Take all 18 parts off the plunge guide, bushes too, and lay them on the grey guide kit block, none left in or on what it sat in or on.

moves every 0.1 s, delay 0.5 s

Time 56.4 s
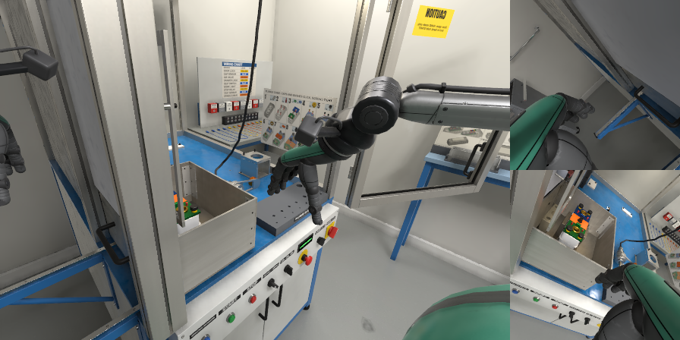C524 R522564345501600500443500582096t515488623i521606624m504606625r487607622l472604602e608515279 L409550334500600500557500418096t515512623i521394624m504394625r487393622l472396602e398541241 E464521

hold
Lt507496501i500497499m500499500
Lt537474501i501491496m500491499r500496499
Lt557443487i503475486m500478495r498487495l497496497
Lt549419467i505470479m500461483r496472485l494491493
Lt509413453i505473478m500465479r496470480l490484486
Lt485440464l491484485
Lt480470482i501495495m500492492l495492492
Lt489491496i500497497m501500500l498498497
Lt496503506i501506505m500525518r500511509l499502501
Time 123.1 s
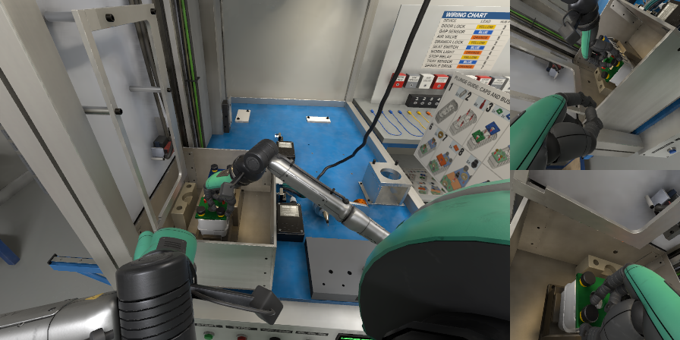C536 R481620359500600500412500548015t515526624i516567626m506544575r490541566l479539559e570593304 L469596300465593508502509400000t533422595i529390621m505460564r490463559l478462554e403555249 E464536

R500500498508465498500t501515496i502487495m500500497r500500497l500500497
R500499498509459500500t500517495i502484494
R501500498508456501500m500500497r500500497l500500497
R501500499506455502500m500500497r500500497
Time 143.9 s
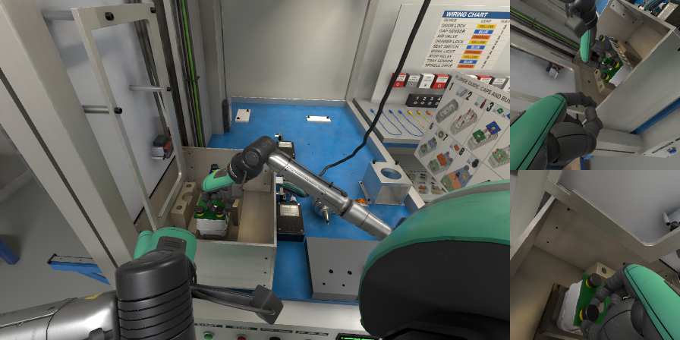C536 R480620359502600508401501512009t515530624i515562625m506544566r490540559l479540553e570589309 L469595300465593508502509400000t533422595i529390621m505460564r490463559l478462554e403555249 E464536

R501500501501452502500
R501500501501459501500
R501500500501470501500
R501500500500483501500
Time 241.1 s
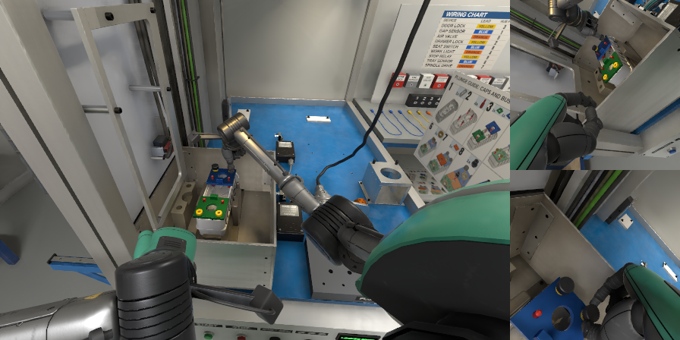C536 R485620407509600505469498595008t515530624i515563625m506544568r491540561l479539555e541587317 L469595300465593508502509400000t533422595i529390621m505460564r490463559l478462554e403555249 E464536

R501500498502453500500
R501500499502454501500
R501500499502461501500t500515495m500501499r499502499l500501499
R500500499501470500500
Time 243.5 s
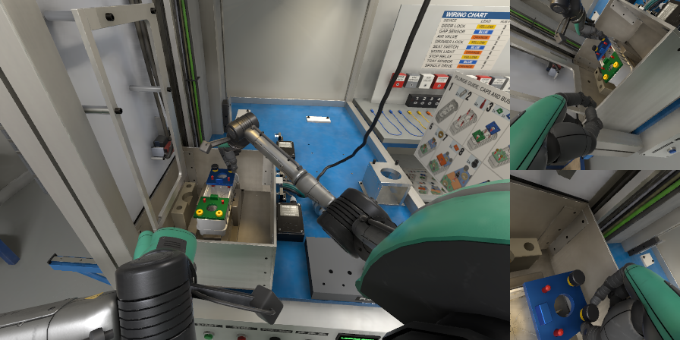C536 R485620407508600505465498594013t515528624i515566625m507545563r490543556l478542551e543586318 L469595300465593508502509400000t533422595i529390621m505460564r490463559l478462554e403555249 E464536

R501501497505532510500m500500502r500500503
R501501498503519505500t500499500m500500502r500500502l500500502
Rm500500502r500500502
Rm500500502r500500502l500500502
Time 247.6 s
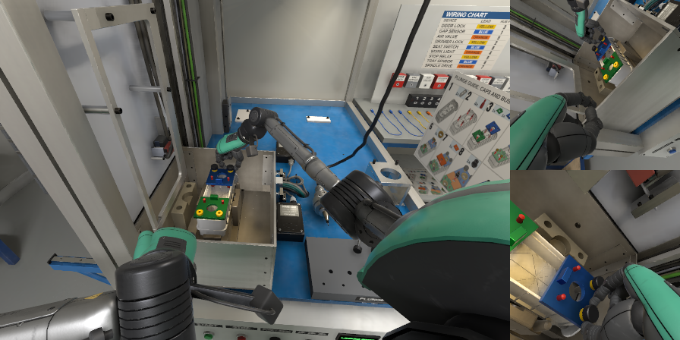C536 R484620407507597522405499531012t514528624i516565625m507545563r490543556l478542551e548583320 L469595300465593508502509400000t533422595i529390621m505460564r490463559l478462554e403555249 E464536

R504499500498552515500m500500501
R503500499501552516500t500499500i500501500m500499505r500499502l500499501
R503501498503551516500m500499506r501497503l501497503
R502501497505543513500i499502500m499500506r500498506l501498505
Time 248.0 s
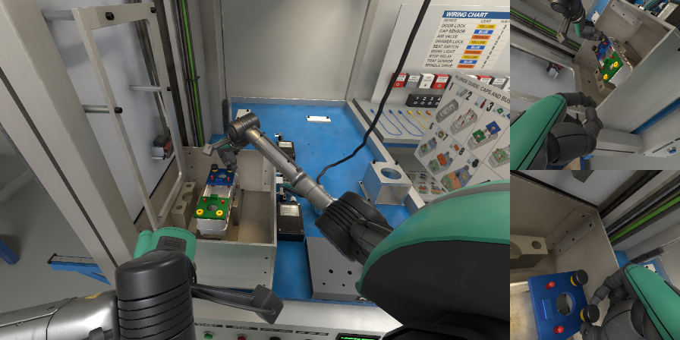C536 R484619407510599507457498590013t515527624i516565625m507545563r490543556l478542551e541587317 L469595300465593508502509400000t533422595i529390621m505460564r490463559l478462554e403555249 E464536

R501500497506533509500m499500505r500499504
R501500498504519505500m500500502l500500502
Rm500500502r500500502l500500502
Rm500500502
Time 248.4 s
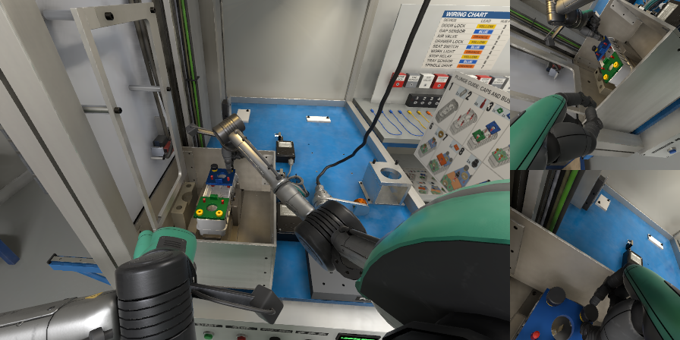C536 R484619407489599506533498594013t515527624i516566625m507544566r490542557l478541551e531590313 L469595300465593508502509400000t533422595i529390621m505460564r490463559l478462554e403555249 E464536

Rr500500502
Rt500501500i500498500m500500502r500500503l501500503
R499499500t500504500i500496500
R498499500499498499500i500496500
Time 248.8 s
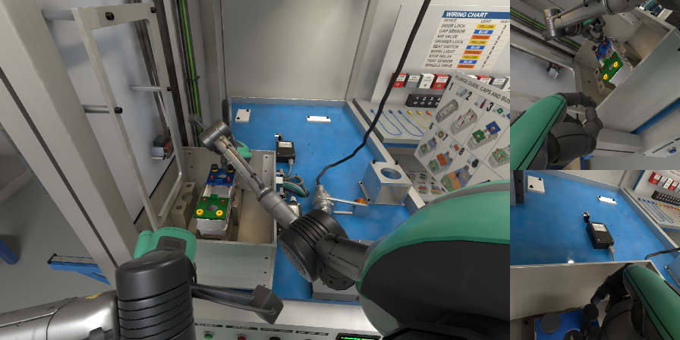C536 R485619407482596519568498574014t515527624i515568625m506543571r490541561l478539556e527591311 L469595300465593508502509400000t533422595i529390621m505460564r490463559l478462554e403555249 E464536

R498499500498496498500t500504500i500495500
R499499501498494498500t500499500i500499500
R500499501497486496500t501505499i501493498l500500499
R499500502495476492500t501511497i502488496m500500497r500500497l500500497
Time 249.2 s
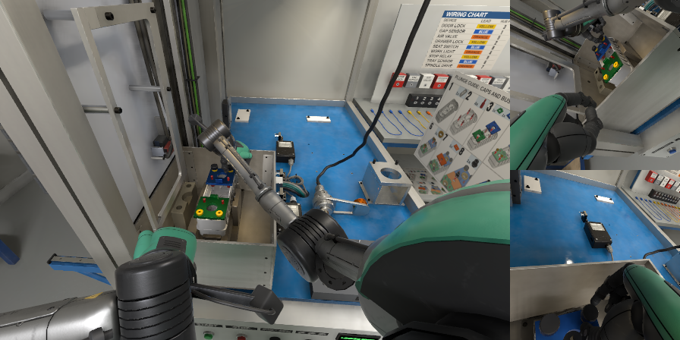C536 R485619407482597519567498574012t515528624i515566625m506543574r490541565l479539559e527591311 L469595300465593508502509400000t533422595i529390621m505460564r490463559l478462554e403555249 E464536

R498500502495466489500t501515496i502485495
R497499502496460488500m500500497r500500497l501500497
R497500501498457487500t501515496i502485496m500500497r500500497l501501498e521495508
R497500500500455486500m500500497l501501498
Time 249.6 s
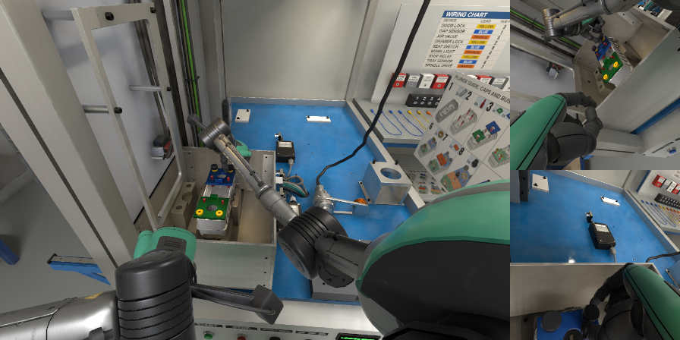C536 R484619407484598513558498581010t515529624i515564626m506543574r490541566l479539559e528590312 L469595300465593508502509400000t533422595i529390621m505460564r490463559l478462554e403555249 E464536

R497500499502455488500m500500497r500500497l500500498
R498501499504455490500m500500497l500500498
R499501498505454492500m500500497r500501497l500500498
R499501498505454494500
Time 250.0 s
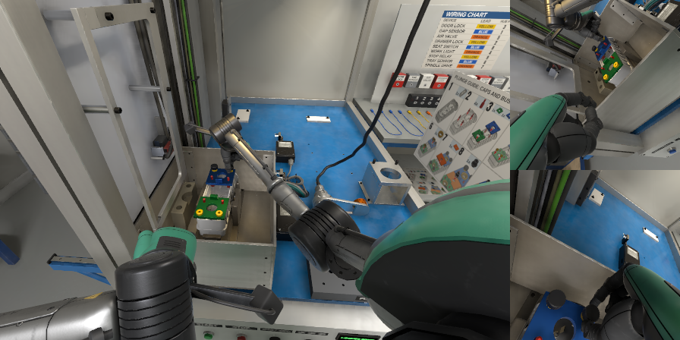C536 R484619407499600502505498600008t515530624i515563625m507543570r490541562l479539556e534588316 L469595300465593508502509400000t533422595i529390621m505460564r490463559l478462554e403555249 E464536

R500501499503454497500t502516495m500500497r500501498l500501498
R501501499502453499500
R501501499502453500500
R501501499502454501500t501515495i502487495m500501499r499501499l500501499
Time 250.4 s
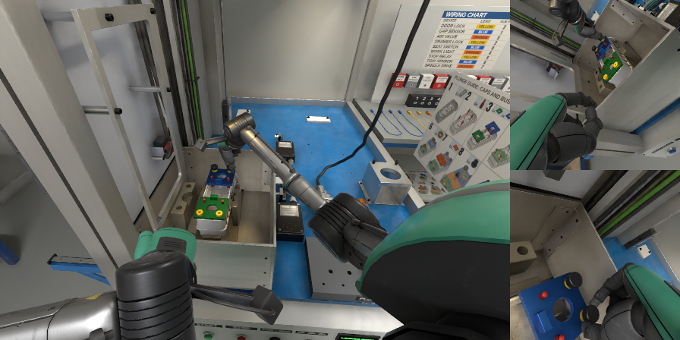C536 R484620407512599511440499580008t515530624i515562625m507544566r490541559l479540553e543586318 L469595300465593508502509400000t533422595i529390621m505460564r490463559l478462554e403555249 E464536

R500501500502460501500
R500501500501469500500
R499500499501482500500
R499500499500493500500
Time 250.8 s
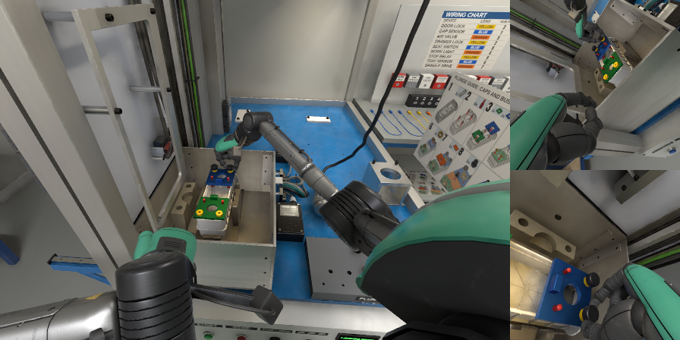C536 R484620407504598521403499523008t515530624i515562625m507544563r490542557l478541551e545580322 L469595300465593508502509400000t533422595i529390621m505460564r490463559l478462554e403555249 E464536

hold
hold
R499499499500504500500t500513497i502490497
R498498499499510500500t500505499i501496499
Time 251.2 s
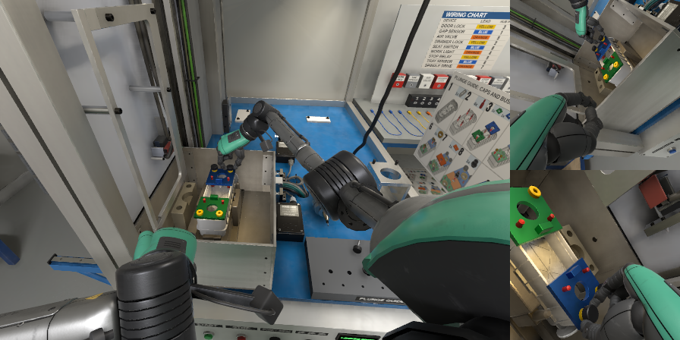C536 R484620407493597523403499477009t516530624i515562625m507545563r490542556l478542551e537569327 L469595300465593508502509400000t533422595i529390621m505460564r490463559l478462554e403555249 E464536

R498498500499521499500t500499500i500501500
R499499500499532499500
R499499500498542500500t501499500i499502500
R498499500498549501500i500502500
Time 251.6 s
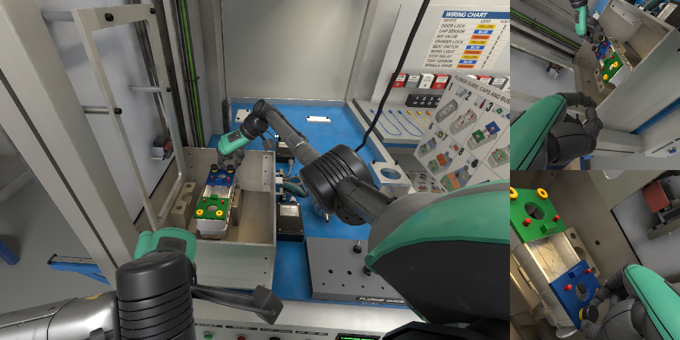C536 R484620407493597523402498478009t516529624i515562625m507545563r490542556l478542551e537569327 L469595300465593508502509400000t533422595i529390621m505460564r490463559l478462554e403555249 E464536

R499500501498553502500
R499500502497554503500
R500500502495554506500i500501500m500499503r500499502l500499501
R501500502494553509500t500499500i500502500m500499506r501497503l501497503
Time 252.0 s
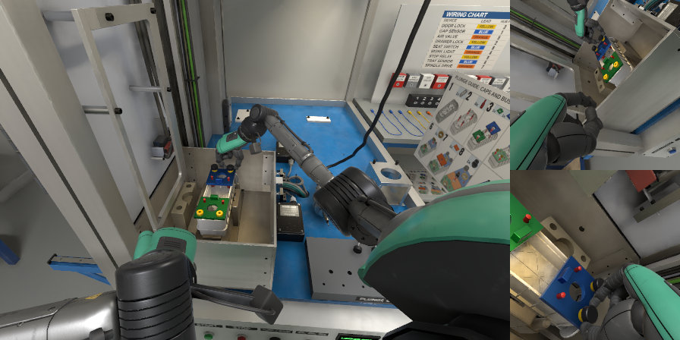C536 R484619407505598521403500523012t515527624i515564625m507545563r490542556l478542551e545580322 L469595300465593508502509400000t533422595i529390621m505460564r490463559l478462554e403555249 E464536

R502500501496553512500t499499500m500500506r500499506l501498505
R503500500498553514500m500500503r500499504
R504501498501552515500m500499504r500500503l500500502
R504501498503551515500m499499504r500500502l500500503
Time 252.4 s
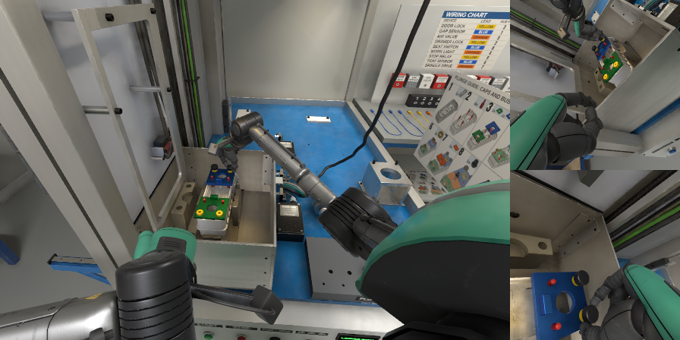C536 R484619407511599509448498586013t516527624i516565625m507544563r490542557l478541551e544586318 L469595300465593508502509400000t533422595i529390621m505460564r490463559l478462554e403555249 E464536

R502501497505543513500r500500502
R501501497506533509500i499500500m500500502r500500502l500500503
R501502498503519505500m500501502r500500502
Rr500500502
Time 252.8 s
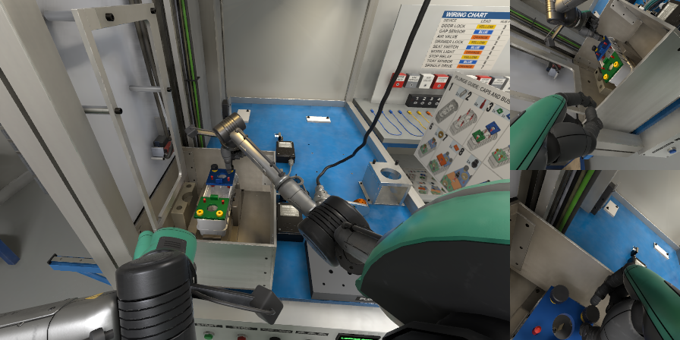C536 R484619407492600504524498597014t515526624i516567625m507543569r490540562l479539556e534588315 L469595300465593508502509400000t533422595i529390621m505460564r490463559l478462554e403555249 E464536

R500500499500501500500l501500501
hold
hold
R500499500500499499500t500503500i500499500
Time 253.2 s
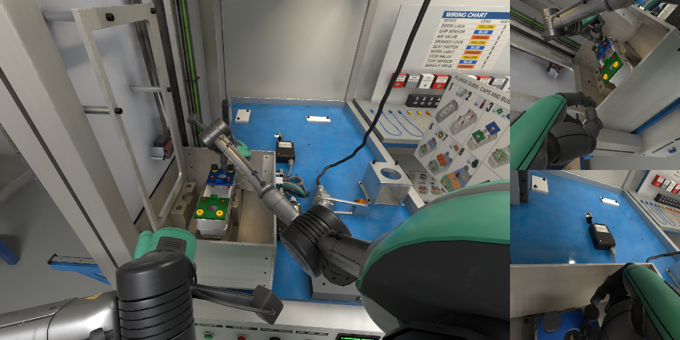C536 R484619407482597519568499574014t515526624i515568625m506543573r490540565l478539559e527590313 L469595300465593508502509400000t533422595i529390621m505460564r490463559l478462554e403555249 E464536

R501499500500498499500t500505500i500496500
R501499501499496499500t500505500
R500500501498493498500t500505500i500496500
R500500501496485495500t500499500i501495500
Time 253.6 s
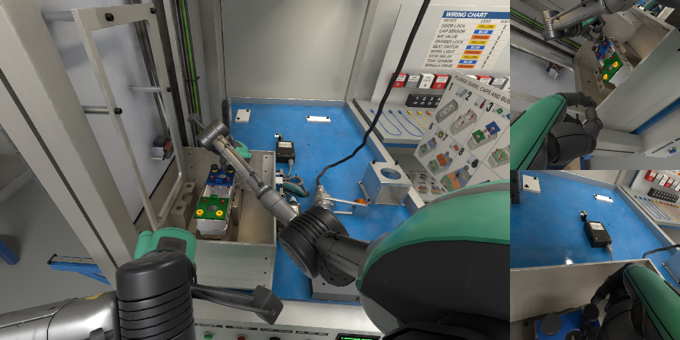C536 R484619407482597519568499573015t515526624i515568625m506543574r490540566l479539560e527590312 L469595300465593508502509400000t533422595i529390621m505460564r490463559l478462554e403555249 E464536

R499500502495475492500t500504499i500497499
R499500503495466489500t500510497i501491497m500500498r500500498l500500498
R498500502496459487500t501517495i502487495m500500497r500500497
R497500501498456486500t501517495i503486496m500500497r500500497l501500497
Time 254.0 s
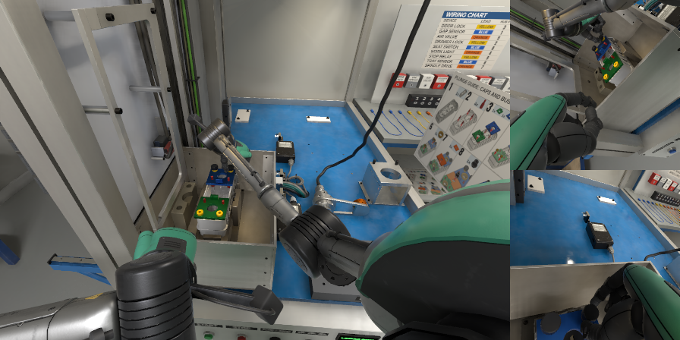C536 R484619407483597516563498577010t515529625i515565625m506543574r490540566l479539560e528590313 L469595300465593508502509400000t533422595i529390621m505460564r490463559l478462554e403555249 E464536

R497500501500455487500m500500497r500500497
R497500500502455488500m500500497r500500497l501501497
R498500499504454489500i501487496m500500497r500500497
R499500498505454492500m500500497r500500497l500500498
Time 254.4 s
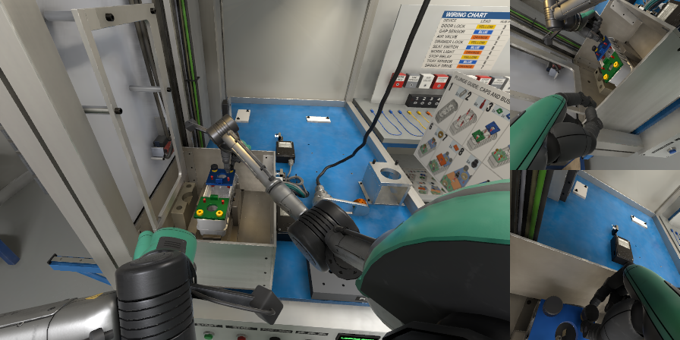C536 R484619407495600503520498598008t516530624i515563625m506544572r490540564l479539558e533588315 L469595300465593508502509400000t533422595i529390621m505460564r490463559l478462554e403555249 E464536

R499501498505454495500m500500497r500501497l500500498
R500501499504453498500
R501500499502453499500m500500497r500501498l500501498
R501500499502453500500
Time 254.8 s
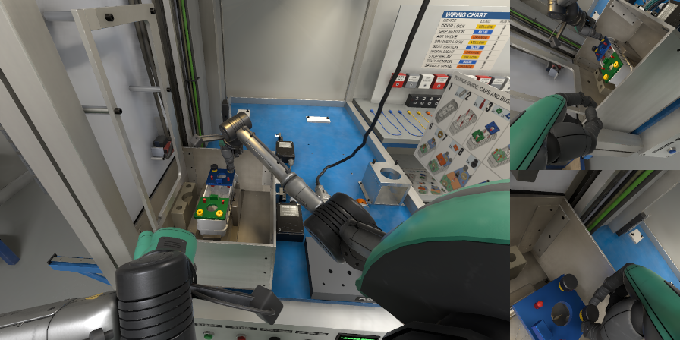C536 R484619408512599507453499588008t515530624i516563625m506544569r490540561l479540555e541586318 L469595300465593508502509400000t533422595i529390621m505460564r490463559l478462554e403555249 E464536

R501501500502454500500
R500500500502461501500m500501498r499501499l500501499
R500500499501470501500
R499500499500483500500
